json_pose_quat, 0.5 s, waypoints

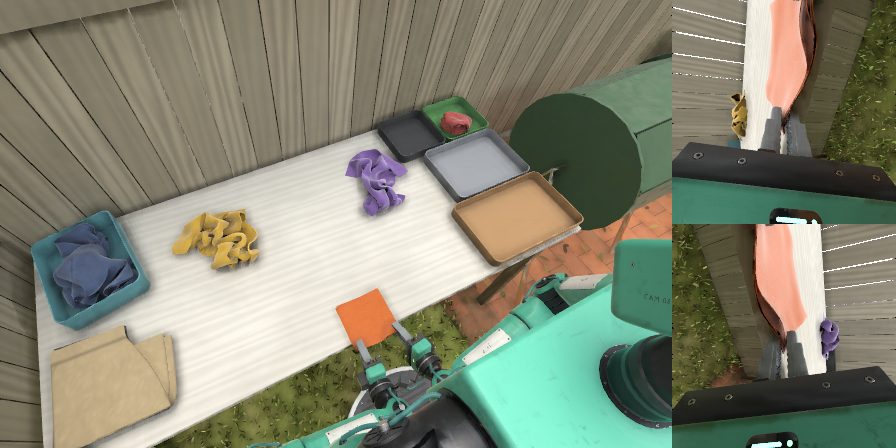R 329 7 14, 95 9 -31, 31 0 95, 8. L 329 129 13, 95 -8 -31, -31 1 -95, 8. Base. Camera 144 320 1067, 47 -25 -85, -44 -90 2
{"right": {"position": [0.329, 0.007, 0.014], "rotation": [0.389, 0.553, 0.591, 0.440], "gripper": 0.008}, "left": {"position": [0.329, 0.129, 0.013], "rotation": [0.394, -0.553, 0.590, -0.437], "gripper": 0.008}, "base": [0.000, 0.000, 0.000]}

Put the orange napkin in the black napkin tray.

{"right": {"position": [0.327, 0.007, 0.009], "gripper": 0.003}, "left": {"position": [0.327, 0.128, 0.009], "rotation": [0.393, -0.553, 0.589, -0.439], "gripper": 0.003}}
